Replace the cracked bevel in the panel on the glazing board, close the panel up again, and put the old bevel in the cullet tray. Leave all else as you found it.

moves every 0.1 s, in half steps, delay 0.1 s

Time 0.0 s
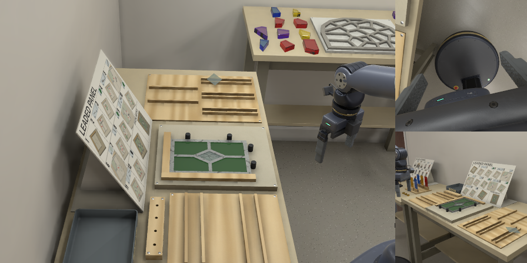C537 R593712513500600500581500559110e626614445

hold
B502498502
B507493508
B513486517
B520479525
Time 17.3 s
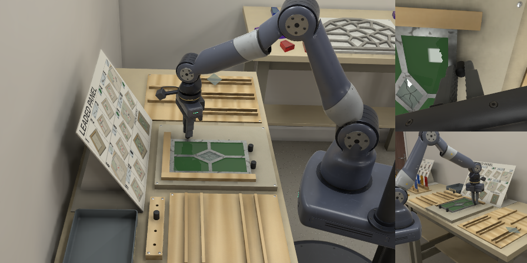C537 R496736563500600500465499594014e564629545

R493454460
R485464433
R479478413
R474492402
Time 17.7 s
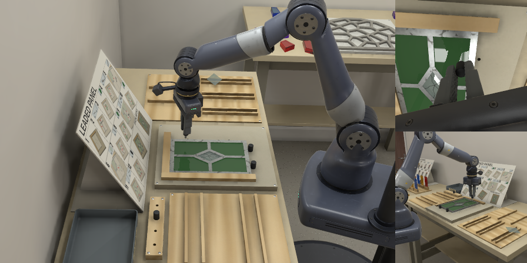C537 R493728550500600501465499594014e566627539

R474500400
R476502402
R474498400
R474494398
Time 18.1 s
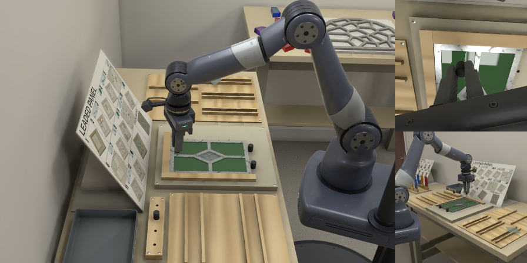C537 R487728528500600501465499594014e562630530

R472494400
R472496406
R472500404
R476502404
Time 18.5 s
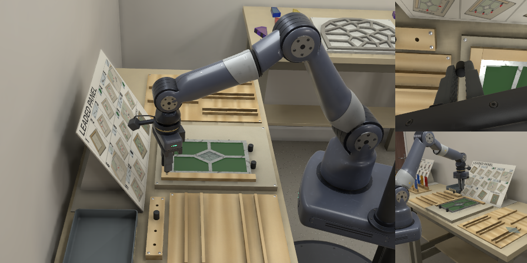C537 R480728506500600501465499594014e556635521

R479508415
R485514435
R491520461
R496522480
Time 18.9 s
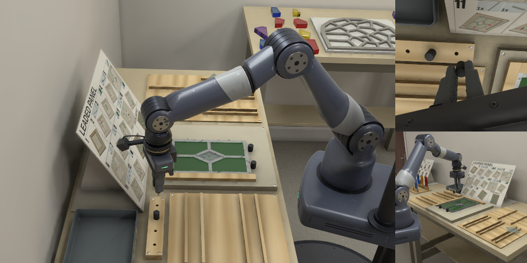C537 R476731491500600501465499594014e552640513

R502514496
R502504500
R502498502
hold
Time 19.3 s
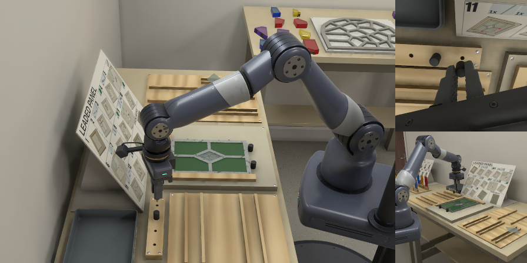C537 R476733490500600500465500594014e551641513

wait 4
R502496502
hold
R502498502
hold
R502502502
R502506502
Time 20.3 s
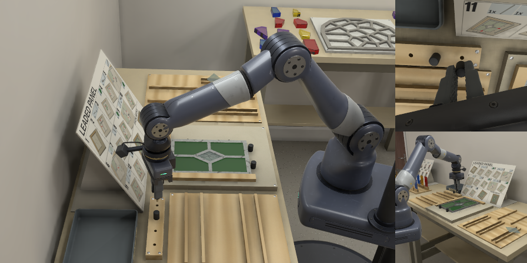C537 R476733490500600500465500594014e551641513

R502508502
R502508502
R502510502
R502510502
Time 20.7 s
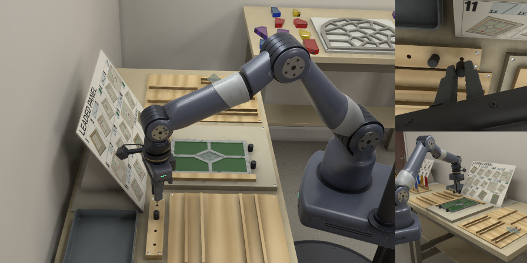C537 R476735490500600500465500594014e550642513

R502510502
R502510502
R502510502
R502510500
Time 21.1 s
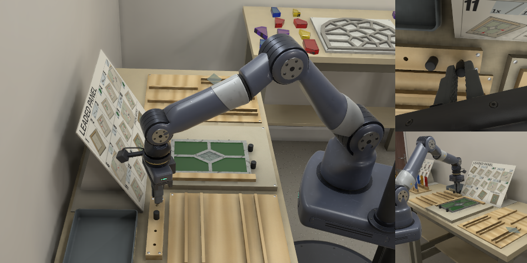C537 R476738490500600500465500594014e549642513

R502510500
R502510502
hold
hold
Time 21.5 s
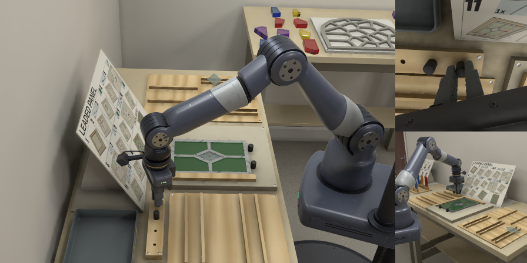C537 R476740490500600500465500594014e549643512

hold
R504498500500500500514
hold
hold
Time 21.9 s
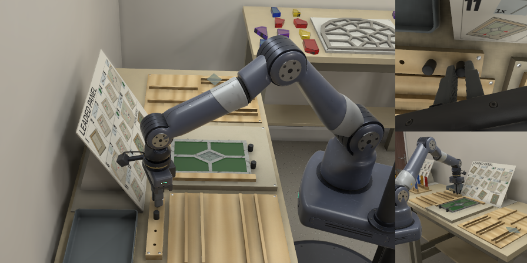C537 R476740490500600500465500594018e549643512

hold
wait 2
R500486504
R503474508
R514464521500496500500
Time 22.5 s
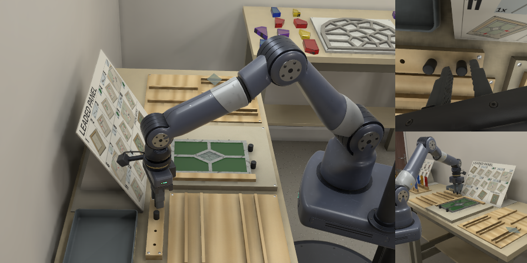C537 R476738491500600500465500594028e550642513

R527462538500492500479
R545470561500490500500
R558486576500490500500
R563496583500492500500
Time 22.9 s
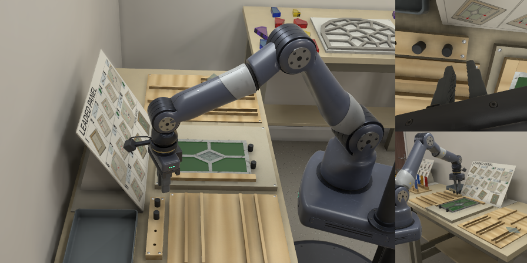C537 R482732498500600500460500592015e555636517

R565500585500492500500
R565502585500490500500
R567502589500490500500
R567498589500490500500
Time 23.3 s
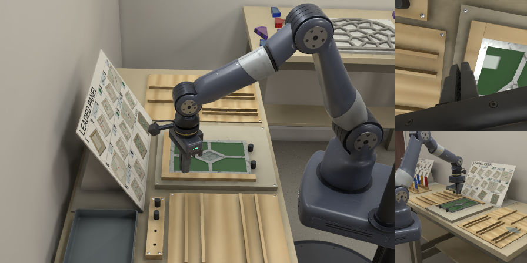C537 R497733519499600500453500588004e569625528

R565494585502492498500
R556500576502492498500
R545510563502492500500
R530528544500492500500
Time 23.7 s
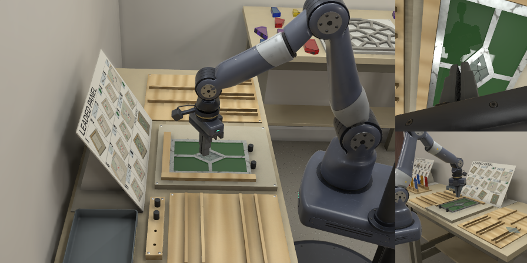C537 R509732535500600500448500585004e576622533

R514540523500494500500
R505538510
R500524504
R500516500
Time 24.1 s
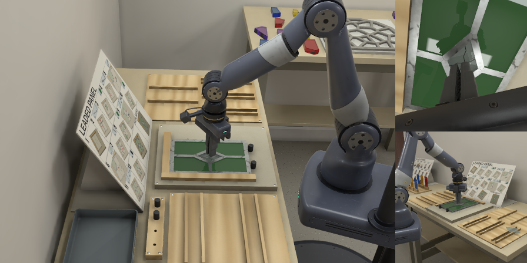C537 R513740541500600500444500583004e573623536

R498510500
R500506500
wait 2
R500506504
R501506508
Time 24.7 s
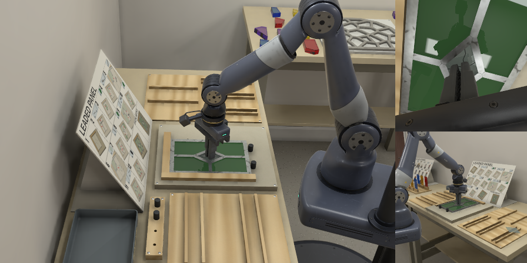C537 R513742541500600500444500583004e572623536

R501506512
R501508514
R501508516
R503508518
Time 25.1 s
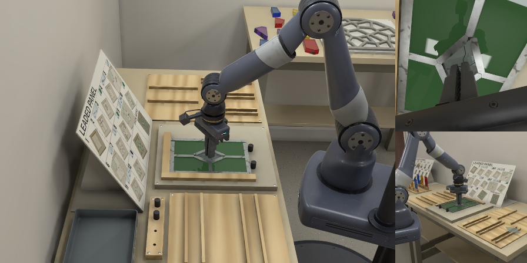C537 R512742543500600500444500583004e572624536

R501506518
R501506516
R501506516
R504508520
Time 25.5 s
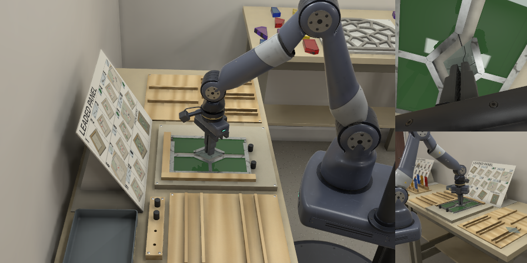C537 R512742547500600500444500583004e572624538

R504506522
R504506524
R502506524
R502506526
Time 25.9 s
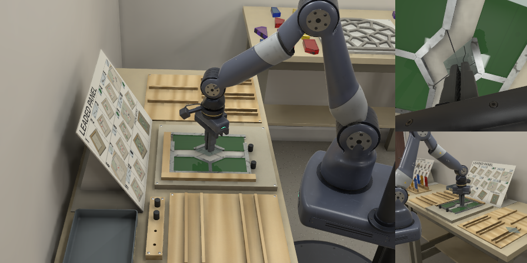C537 R513742550500600500444500583004e572624540

R500508520
R499508514
R501508508
hold
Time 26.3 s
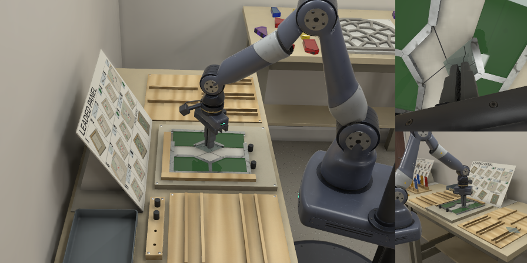C537 R512742555500600500444500583004e572624541

hold
R502508498
R502508494
R501508490
R501510486
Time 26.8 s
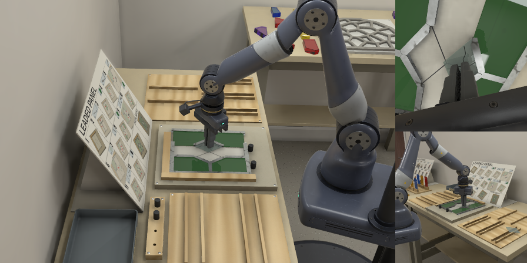C537 R512742554500600500444500583004e572624541

R501506484
R502506480
R502506478
R504506478
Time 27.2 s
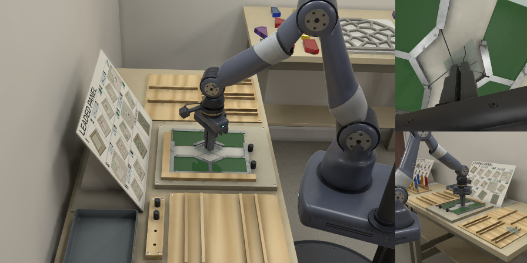C537 R512742550500600500444500583004e572624539

R505506484
R503504488
R503502492
R504498496
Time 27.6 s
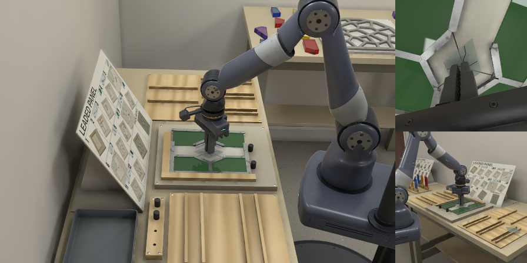C537 R512742548500600500444500583003e572624538

R502494500
R500490502500500500540
R500488502500500500540
R500488502500500500540
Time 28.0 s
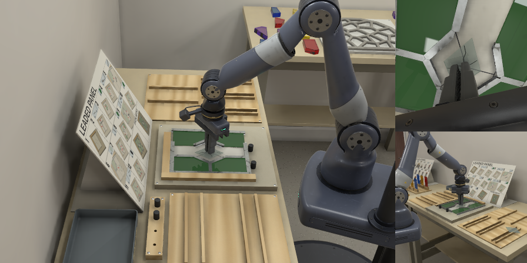C537 R513741547500600500444500583004e573624538

R500490502500500500540
R502494502500500500533
hold
R502498500
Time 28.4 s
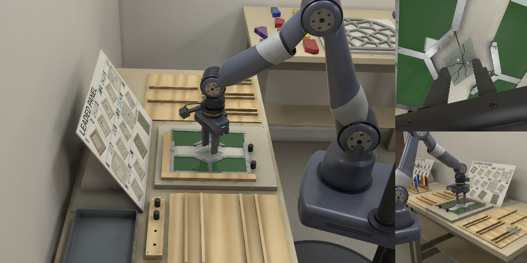C537 R512739547500600500444500583039e574623538

hold
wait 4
R500500500
hold
hold
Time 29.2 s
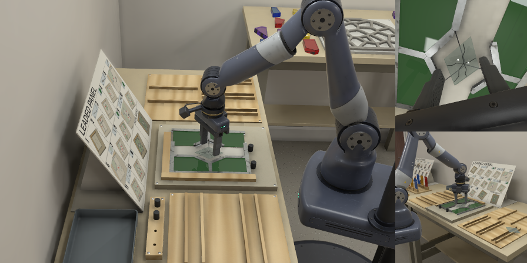C537 R512739547500600500444500583054e574623538

hold
R500508502
R498514502
R500514502
R500512502
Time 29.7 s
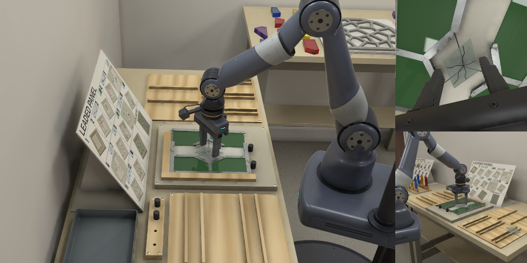C537 R512741547500600500444500583054e572624538

R502512502
R502508502
R502504500
hold
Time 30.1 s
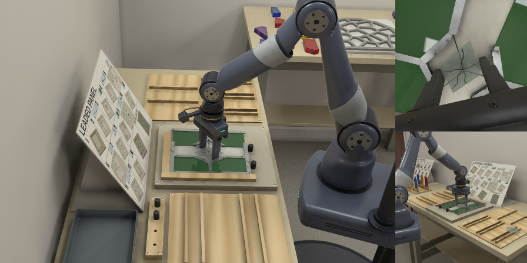C537 R512743548500600500444500583054e571625538

hold
R502502500500500500489
hold
hold
hold
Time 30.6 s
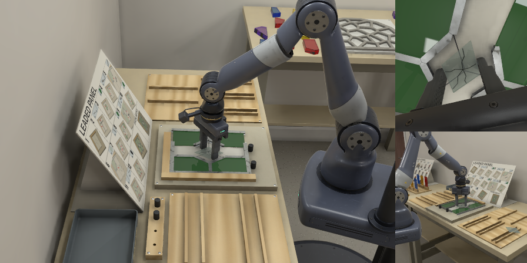C537 R512743547500600500444500583047e571624538

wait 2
R502492502
R502482500500502500500
R501472492500508500500
R503472482500516500500
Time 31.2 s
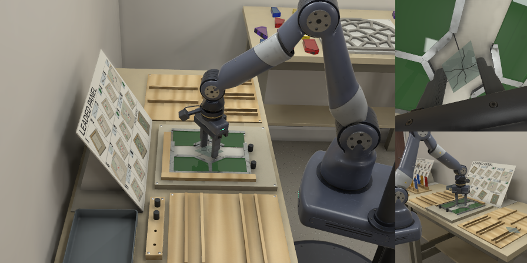C537 R512740547500600500447500584047e573623538

R502482472500522500500
R501494460500526500500
R502500446498530500500
R503500436498532500500
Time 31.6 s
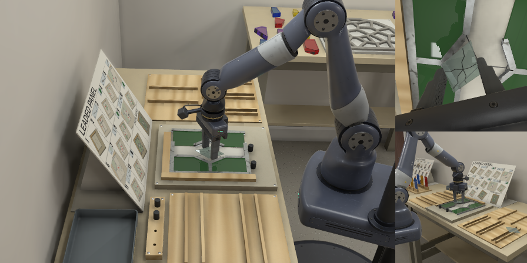C537 R512738540500600500461500592047e575622535

R503500434500532500500
R503500436500532500500
R501500442498530500500
R502500450498526500500
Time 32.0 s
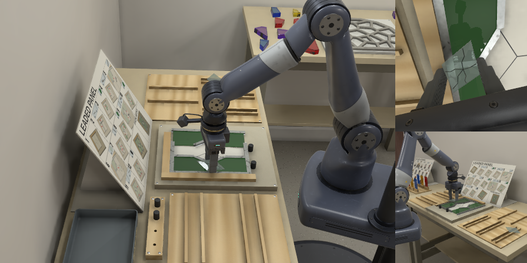C537 R512738524500600500487500599047e575622529

R501504466500520500500
R503510482500514500500
R504512494
R504510500
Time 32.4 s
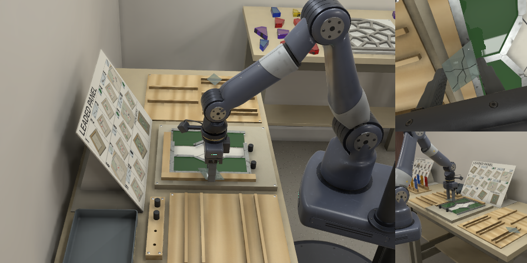C537 R513740518500600500498500600047e573623527

hold
hold
R502498502
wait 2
R500500500
R500500500500500500514
R500500502500500500511
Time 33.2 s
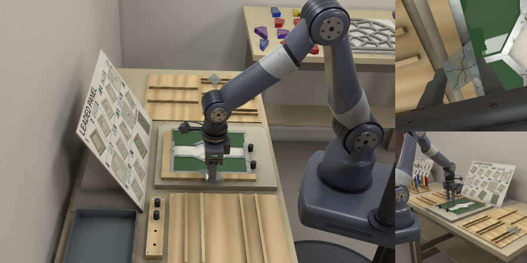C537 R513740518500600500498500600047e573623527

hold
R502498502
hold
hold
R502488500
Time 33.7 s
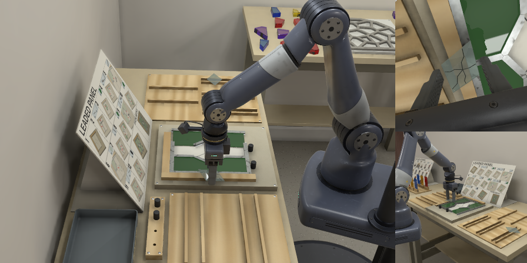C537 R513740519500600500498500600058e573623527

R502476500500502502500
R501460512500506502500
R502452526500510500505
R505466540500514500500
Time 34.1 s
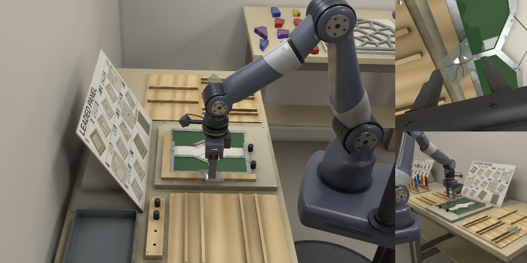C537 R513732521500600500502500600058e579621528

R506484552500516500500
R506494572500518500500
R507498592500518500505
R508502602500520500497
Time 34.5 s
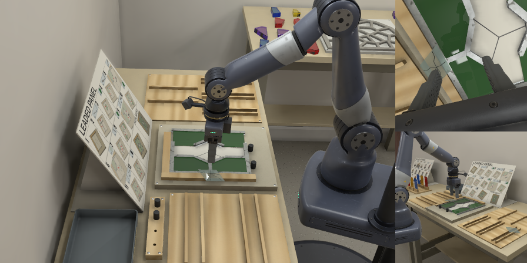C537 R514730533500600500514500599063e581620531

R509504606500520500500
R509506608500520500500
R509506608502520500500
R509502608502522500500
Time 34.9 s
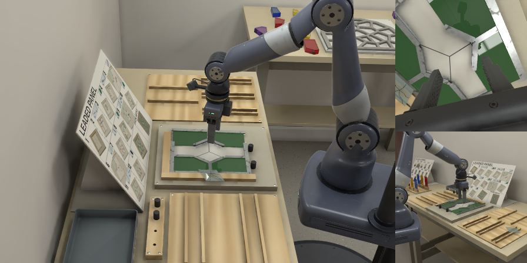C537 R515732556500600499529501596060e580620539

R507500606502522500500
R505500608502520500500
R503502606502520500500
R504500604500522500500
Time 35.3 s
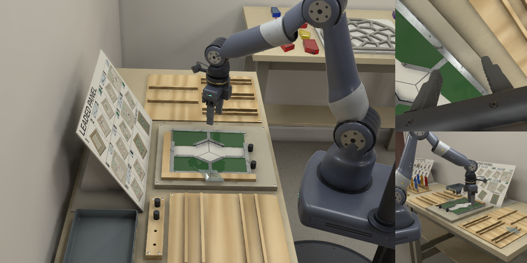C537 R516732580500600500544500590060e578623548

R509496606500522500500
R507496608502520500500
R505496606502520500500
R505496610502520500500
